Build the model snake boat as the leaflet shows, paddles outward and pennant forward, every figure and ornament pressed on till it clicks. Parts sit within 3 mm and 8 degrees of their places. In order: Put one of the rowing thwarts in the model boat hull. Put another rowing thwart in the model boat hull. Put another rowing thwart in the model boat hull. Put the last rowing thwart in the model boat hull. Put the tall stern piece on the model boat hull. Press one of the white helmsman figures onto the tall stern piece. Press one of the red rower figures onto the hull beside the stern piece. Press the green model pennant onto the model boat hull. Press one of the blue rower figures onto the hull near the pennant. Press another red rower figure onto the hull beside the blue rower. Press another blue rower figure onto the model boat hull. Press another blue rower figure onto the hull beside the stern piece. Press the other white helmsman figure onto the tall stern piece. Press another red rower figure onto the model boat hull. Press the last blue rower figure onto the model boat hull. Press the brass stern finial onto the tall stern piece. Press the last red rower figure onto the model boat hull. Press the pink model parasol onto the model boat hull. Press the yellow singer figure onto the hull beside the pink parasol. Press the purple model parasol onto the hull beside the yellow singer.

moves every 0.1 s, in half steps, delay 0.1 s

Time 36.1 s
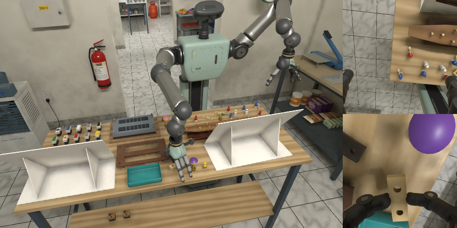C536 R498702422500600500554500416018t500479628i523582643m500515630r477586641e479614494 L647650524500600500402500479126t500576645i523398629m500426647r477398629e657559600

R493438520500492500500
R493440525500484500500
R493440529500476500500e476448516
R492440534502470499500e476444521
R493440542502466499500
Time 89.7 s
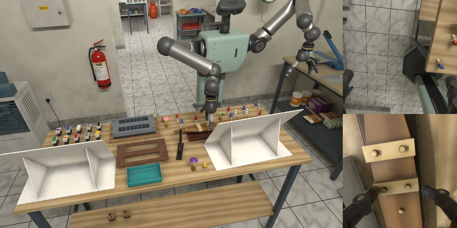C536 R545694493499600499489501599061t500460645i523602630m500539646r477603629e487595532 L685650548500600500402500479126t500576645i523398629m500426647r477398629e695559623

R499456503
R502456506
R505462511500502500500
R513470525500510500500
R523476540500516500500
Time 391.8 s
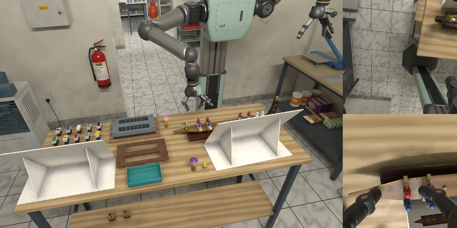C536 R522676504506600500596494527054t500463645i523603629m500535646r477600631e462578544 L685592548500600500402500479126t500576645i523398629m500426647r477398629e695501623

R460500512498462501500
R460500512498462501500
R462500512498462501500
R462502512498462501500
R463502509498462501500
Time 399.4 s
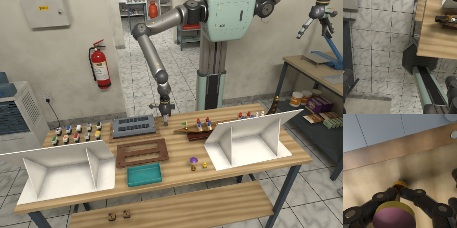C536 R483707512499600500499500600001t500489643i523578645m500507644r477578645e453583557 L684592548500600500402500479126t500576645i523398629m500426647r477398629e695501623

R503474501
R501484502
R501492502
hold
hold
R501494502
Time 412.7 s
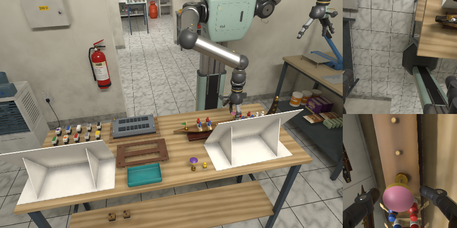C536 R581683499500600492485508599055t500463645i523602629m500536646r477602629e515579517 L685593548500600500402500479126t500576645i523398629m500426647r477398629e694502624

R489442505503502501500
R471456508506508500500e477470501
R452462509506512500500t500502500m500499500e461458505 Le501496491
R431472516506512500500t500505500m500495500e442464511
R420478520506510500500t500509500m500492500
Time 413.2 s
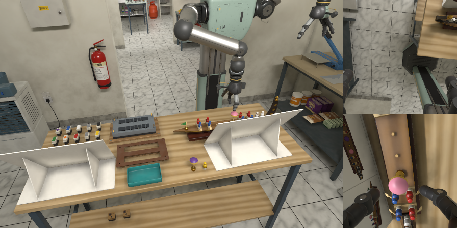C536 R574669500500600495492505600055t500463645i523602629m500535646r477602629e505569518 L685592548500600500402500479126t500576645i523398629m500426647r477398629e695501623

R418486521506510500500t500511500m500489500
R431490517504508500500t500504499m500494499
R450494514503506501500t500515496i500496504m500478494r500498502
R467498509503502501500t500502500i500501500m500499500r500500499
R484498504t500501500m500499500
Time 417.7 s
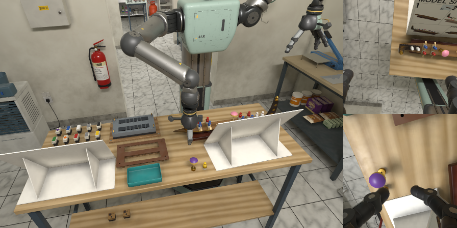C536 R514678437500600500499500600029t500476645i523601631m500523647r477599632e457574470 L647592497500600500402500479126t500576645i523398629m500426647r477398629e657502572

R514524466498504496500
R520524464498508494500
R523522462497510493500
R527522465495514489500
R526524470495516487500
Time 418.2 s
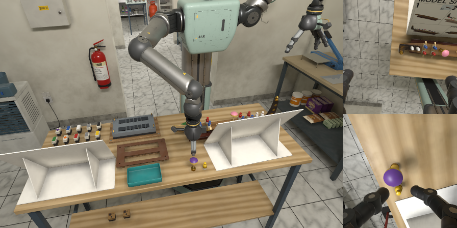C536 R519685426504600499506501600029t500476645i523601631m500523647r477599632e465580468 L647592497500600500402500479126t500576645i523398629m500426647r477398629e657502572

R526524479497516488500
R523524493497516488500
R523526503497516486500
R524526512497514486500
R524524516497514488500
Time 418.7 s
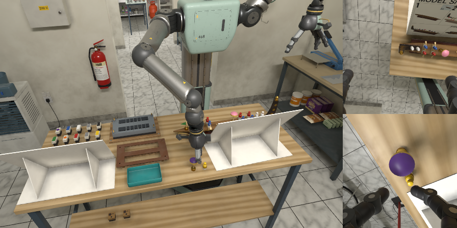C536 R526693423516599495521502598029t500476645i523601631m500523647r477599632e465587469 L647592497500600500402500479126t500576645i523398629m500426647r477398629e657502572

R523522519500512489500
R520518518499510492500
R514512514500506494500e503508501
R509508511500504496500
hold
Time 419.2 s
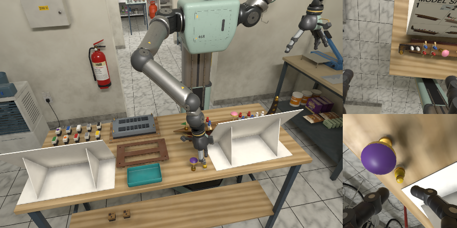C536 R532698426523597493530500595029t500476645i523601631m500523647r477599632e464590471 L647592497500600500402500479126t500576645i523398629m500426647r477398629e657501572

hold
hold
R496502502
R496508500
R496520500
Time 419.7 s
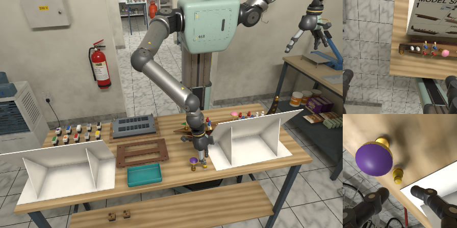C536 R532699427523597493530500595029t500476645i523601631m500523647r477599632e464591471 L647592497500600500402500479126t500576645i523398629m500426647r477398629e657501572

R498530501
R499530503
R499524503
R498518501
R498514501
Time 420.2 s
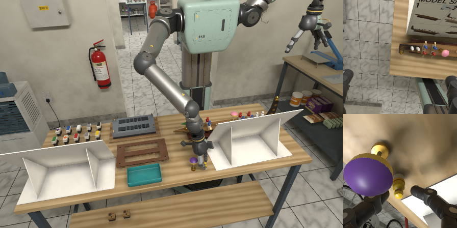C536 R532707426523597493530500595029t500476645i523601631m500523647r477599632e466595471 L647592497500600500402500479126t500576645i523398629m500426647r477398629e657501572

R499510503
R499506503
R499504503
R501504502
hold
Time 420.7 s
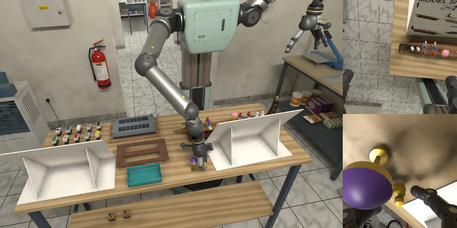C536 R532709426523597493530500595029t500476645i523601631m500523647r477599632e467597472 L647592497500600500402500479126t500576645i523398629m500426647r477398629e657501572

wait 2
Rt500503500i500502498m500496500r500503497
R498496501t500504500m500495500
Rt500504500m500495500
Rt500504500m500495500
R499498503t500504500m500495500
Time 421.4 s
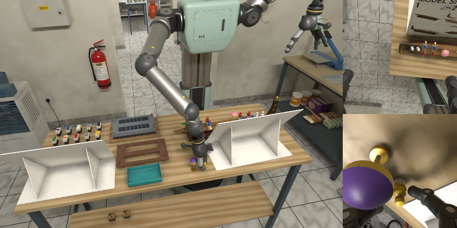C536 R532709426523597493530500595021t500479645i523600631m500518647r477599633e467597472 L647592497500600500402500479126t500576645i523398629m500426647r477398629e657501572

Rt500504500m500495500
Rt500504500m500494500
Rt500502499m500495498
Rt500509497i500500499m500484493r500502499
Rt500516493i500497503m500475487r500498501
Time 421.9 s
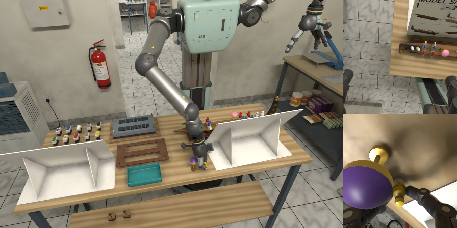C536 R532709426523597493530500595014t500482645i523600632m500514647r477599633e467597471 L647592497500600500402500479126t500576645i523398629m500426647r477398629e657501572

Rt500518492i500494505m500473486r500495504
Rt500519492i500494505m500473486r500494505
Ri500494504r500493505
R499494503i500495503r500493505
R499486503i500496502
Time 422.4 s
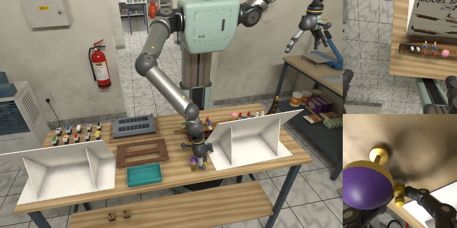C536 R532709427523597493530500595012t500483644i523591639m500513646r477591639e467597471 L647592497500600500402500479126t500576645i523398629m500426647r477398629e657501572

R498476501i500494504r500495503
R498468501i500493504
R499456503
R496446502r500497502
R488446496i500497501r500497502
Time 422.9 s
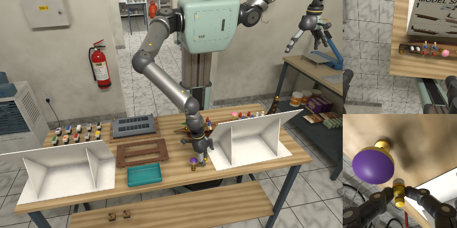C536 R532699426523597493530500595012t500484644i523583643m500513646r477586642e463591471 L647592497500600500402500479126t500576645i523398629m500426647r477398629e657501572

R476450490i500497501
R463454489i500497501r500499500
R458458492i500497501r500501499
R458464504
R461464516r500498501
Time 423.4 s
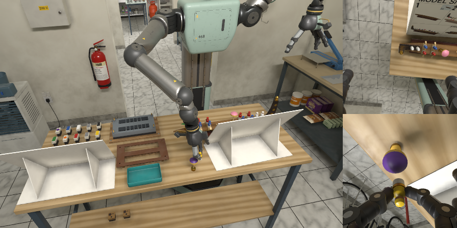C536 R523687424523597493530500595012t500484644i523578645m500513646r477584643e454584473 L647592497500600500402500479126t500576645i523398629m500426647r477398629e657501572

R468468533e460476514
R479470543
R485474552
R488478555
R492482553
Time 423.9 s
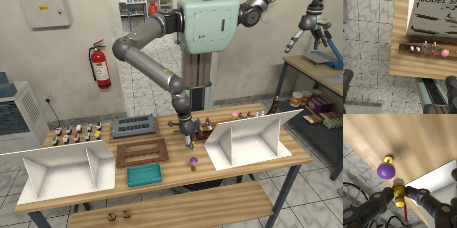C536 R517680436523597492530500595012t500484644i523578645m500513646r477581644e443580478 L647592497500600500402500479126t500576645i523398629m500426647r477398629e657502572

R500484552500498500500
R510486554500494500500
R518486553500492500500
R525488555500492500500
R529488555502492499500
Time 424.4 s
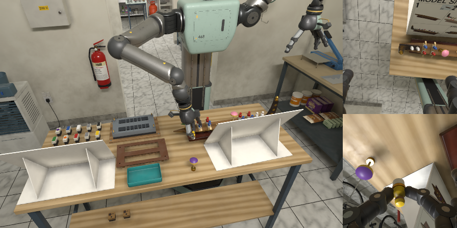C536 R520676450523597493526501597012t500484644i523578645m500513646r477581644e439579480 L647592497500600500402500479126t500576645i523398629m500426647r477398629e657502572

R532492556503490501500
R533494553500490500500e519496488
R532496552500492500500
R531498548500492500500
R531500550502492499500
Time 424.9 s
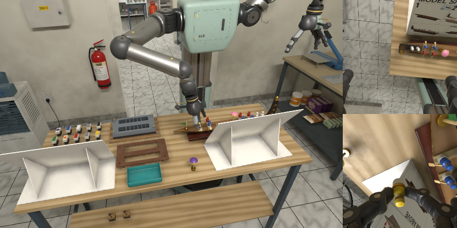C536 R529675464524597496517500598012t500484644i523578645m500513646r477581644e443579478 L647592497500600500402500479126t500576645i523398629m500426647r477398629e657501572

R533498549502492499500
R533498549500490500500
R535498548500490500500
R539498547500492500500
R540498544500492500500
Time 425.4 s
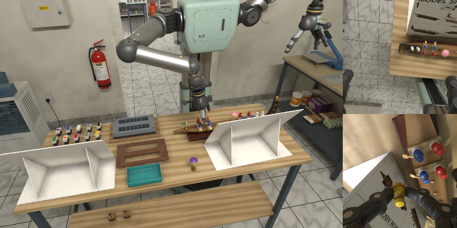C536 R539675477524597498509500600012t500484644i523578645m500513646r477581644e451582474 L647592497500600500402500479126t500576645i523398629m500426647r477398629e657501572

R539500542500492500500
R540500540500492500500e550504479
R543500536500492500500
R547500535500490500500
R553502534502490499500
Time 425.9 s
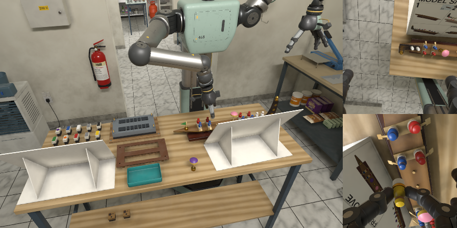C536 R551675487524597500501500600012t500484644i523578645m500513646r477581644e465584469 L647592497500600500402500479126t500576645i523398629m500426647r477398629e657502572

R556508535502492499500
R558514535500494500500
R556518531
R547522526499498498500
R534526520499498498500
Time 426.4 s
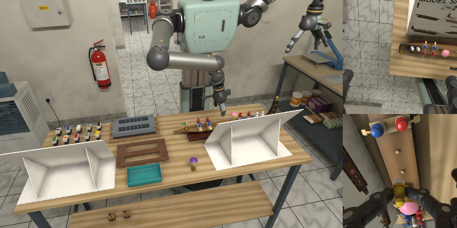C536 R566680495524597502496499600012t500484644i523578645m500513646r477581644e483589467 L648592497500600500402500479126t500576645i523398629m500426647r477398629e657502572

R518530512
R505534507
R499536503e504516505
R497536503e502516506
R498524501
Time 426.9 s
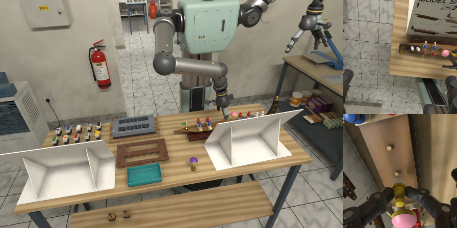C536 R569689497524597502495499600012t500484644i523578645m500513646r477581644e487595468 L648592497500600500402500479126t500576645i523398629m500426647r477398629e657502572

R498514501
R498506501
hold
hold
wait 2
R496500502
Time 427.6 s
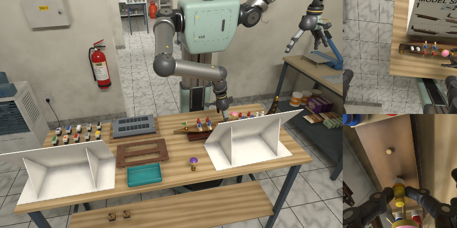C536 R569691497524597502495499600012t500484644i523578645m500513646r477581644e487596469 L648592497500600500402500479126t500576645i523398629m500426647r477398629e657502572

hold
hold
R496498502
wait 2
R497502499504500500500t500525487m500464478r500499500
R497506497506500500500t500526486m500462476
R497506497t500527486m500461475r500499500
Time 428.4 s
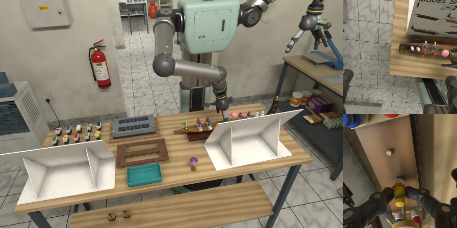C536 R569692496524597504495497600011t500484644i523578645m500513646r477581644e486597469 L648592497500600500402500479126t500576645i523398629m500426647r477398629e657502572

R498504501502500499500r500498501 L496498502
R499504503
R499504503
hold
R498502501
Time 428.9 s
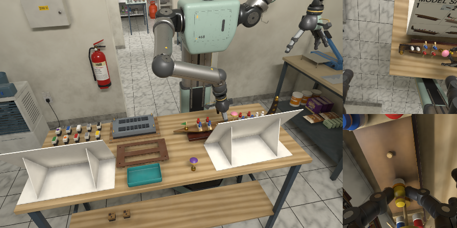C536 R568694496524597505495496600011t500484644i523578645m500513646r477579645e485598469 L648592497500600500402500479126t500576645i523398629m500426647r477398629e657502572

R498504501
R499504503
R497506503
R497506503
R497508503
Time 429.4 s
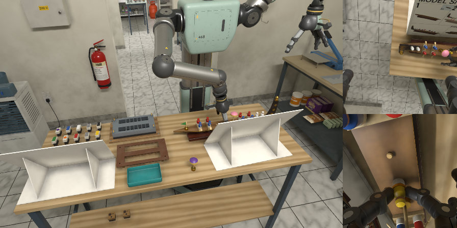C536 R569695496524597505496496600011t500484644i523578645m500513646r477578645e485598469 L648592497500600500402500479126t500576645i523398629m500426647r477398629e657502572

R499510503
R499514503
R499518503
hold
hold
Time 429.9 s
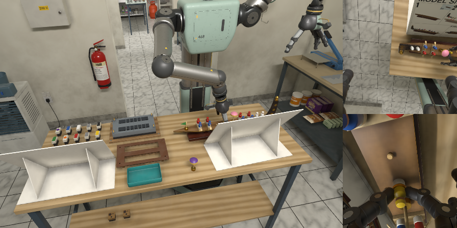C536 R569695496525597505495496600011t500485643i523578645m500513646r477578645e485599469 L647592497500600500402500479126t500576645i523398629m500426647r477398629e657502572

R497514503
R497510503
R497506503
R497502503
R497502503
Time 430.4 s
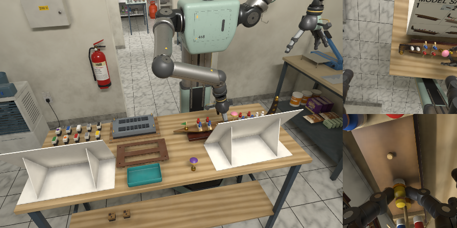C536 R569695496524597505495496600011t500485644i523578645m500513646r477578645e485598469 L648592497500600500402500479126t500576645i523398629m500426647r477398629e657502572

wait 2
Rt500521490i500499501m500467481r500498500
R497502503t500515494m500475488
R497500503t500511496m500480491
Rt500509497m500483493
R499498503t500508497m500486494r500501500
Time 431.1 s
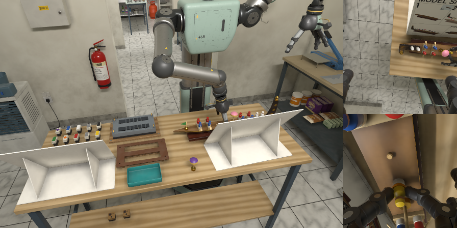C536 R569694496524597505496496600012t500483644i523577646m500513646r477576645e485598469 L648592497500600500402500479126t500576645i523398629m500426647r477398629e657502572

R499496503t500507498m500489496
Rt500506498m500490496
Rt500506498i500501499m500491497
Rt500505498i500502499m500492497r500501499
Ri500503498r500503499
Ri500504498m500493497r500504498
R498496501i500504498r500505498
R496494502t500505499i500504498r500504498
